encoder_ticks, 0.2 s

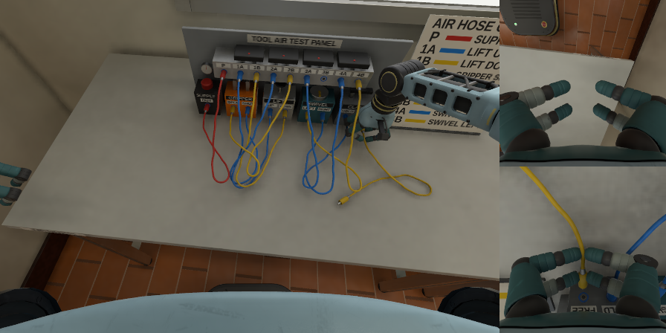R joints 79 44 -105 64 92 -65 -63, 561 -332 28, 2 0 -100, 11 99 0, 1, tips 19 -8 108, 19 9 107, -19 12 107, -19 -12 107. L joints 94 111 -94 126 89 -91 -75, 304 452 191, 0 0 -100, 0 100 0, 28, tips 19 22 109, 19 -22 109, -19 -22 109, -19 22 109. Torso joints 748. Base. Head 0 60. Camera 120 1 611, 50 0 -86, 0 -100 0
2952,2544,851,2775,3100,1307,1336,1,19,-8,108,19,9,107,-19,12,107,-19,-12,107,3122,3308,977,3477,3057,1017,1192,28,19,22,109,19,-22,109,-19,-22,109,-19,22,109,748,0,0,2048,2047,2726

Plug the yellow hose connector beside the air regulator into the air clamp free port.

2951,2539,852,2770,3099,1307,1336,0,19,0,101,19,-4,97,-19,-1,97,-19,1,98,3122,3308,977,3477,3057,1017,1192,29,19,22,109,19,-22,109,-19,-22,109,-19,22,109,748,0,0,2048,2047,2726
